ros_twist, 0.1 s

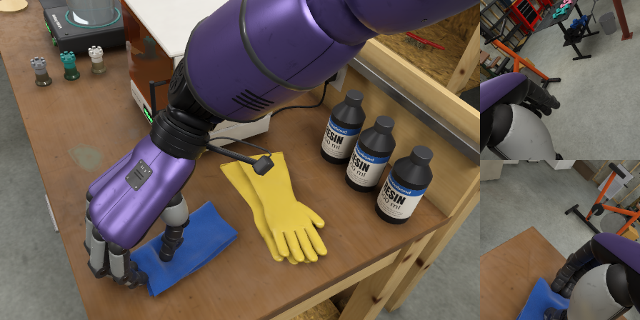R 640 -736 907, -4 -6 -100, 55 83 -7, 35, tips 27 52 216, 37 112 218, 7 115 218, -22 112 213, -48 116 191. L 768 -15 1038, 0 0 -100, -100 0 0, 168, tips 26 19 216, 37 -182 218, 7 -183 219, -22 -184 213, -49 -181 180. Camera 432 -368 1582, 13 -70 -70, -96 -26 8

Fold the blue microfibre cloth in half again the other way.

right_twist: {linear: {x: 0.000, y: 0.000, z: 0.000}, angular: {x: 0.00, y: 0.00, z: 0.00}}
right_gripper: {position: 0.038}
right_thumb: {thumb_x: 0.000, thumb_y: 0.000, thumb_z: 0.000}
right_index: {index_x: 0.000, index_y: 0.000, index_z: 0.000}
right_middle: {middle_x: 0.000, middle_y: 0.000, middle_z: 0.000}
right_ring: {ring_x: 0.000, ring_y: 0.000, ring_z: 0.000}
right_little: {little_x: 0.000, little_y: 0.000, little_z: 0.000}
left_twist: {linear: {x: 0.000, y: 0.000, z: 0.000}, angular: {x: 0.00, y: 0.00, z: 0.00}}
left_gripper: {position: 0.168}
left_thumb: {thumb_x: 0.000, thumb_y: 0.000, thumb_z: 0.000}
left_index: {index_x: 0.000, index_y: 0.000, index_z: 0.000}
left_middle: {middle_x: 0.000, middle_y: 0.000, middle_z: 0.000}
left_ring: {ring_x: 0.000, ring_y: 0.000, ring_z: 0.000}
left_little: {little_x: 0.000, little_y: 0.000, little_z: 0.000}
